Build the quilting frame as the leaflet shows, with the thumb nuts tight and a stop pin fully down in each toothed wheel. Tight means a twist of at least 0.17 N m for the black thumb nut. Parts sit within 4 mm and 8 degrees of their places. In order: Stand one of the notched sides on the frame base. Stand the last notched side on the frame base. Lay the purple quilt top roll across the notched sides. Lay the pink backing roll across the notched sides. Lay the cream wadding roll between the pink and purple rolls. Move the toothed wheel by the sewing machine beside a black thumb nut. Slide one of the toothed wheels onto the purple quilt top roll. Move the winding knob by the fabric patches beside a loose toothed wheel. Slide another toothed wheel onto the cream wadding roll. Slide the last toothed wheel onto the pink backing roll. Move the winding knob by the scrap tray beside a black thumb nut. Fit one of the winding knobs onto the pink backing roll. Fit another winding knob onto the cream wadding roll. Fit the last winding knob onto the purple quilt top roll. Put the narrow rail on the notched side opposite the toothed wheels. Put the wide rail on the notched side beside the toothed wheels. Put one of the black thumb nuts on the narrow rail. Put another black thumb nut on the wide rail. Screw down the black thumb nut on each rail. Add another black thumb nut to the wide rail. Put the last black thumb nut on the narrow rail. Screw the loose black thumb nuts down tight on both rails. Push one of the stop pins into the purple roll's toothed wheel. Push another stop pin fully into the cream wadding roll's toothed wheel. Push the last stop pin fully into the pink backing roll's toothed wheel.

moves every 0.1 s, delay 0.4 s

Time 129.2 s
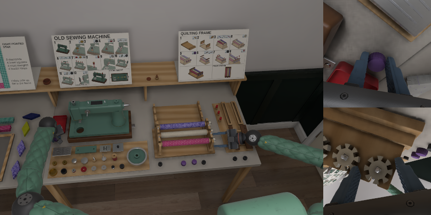C552 R587826449411542517509554416058e740776371 L354848456490598519413501451029e384758327

hold
R510498500 L500488499
R519497501 L500478497
R519490494500500495500e507489494 L500467488
R513483486501500488500e506478500 L502461477
R505479481502500484500e502473507 L508459469
R499481479502500481500e497475513 L518462466
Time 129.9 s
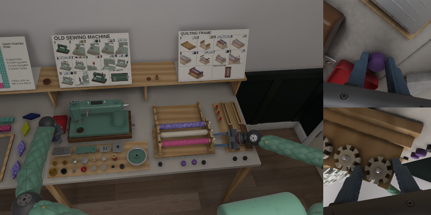C552 R590826449411542517509554416050e741776370 L354846456490598519413501451029e384758327

R495485480502499481500e492481518 L529468468
R492489481502499481500 L538474470
R489492481502500481500 L545482471
R487494481502500481500 L547488474
R486498482502499481500 L549493475
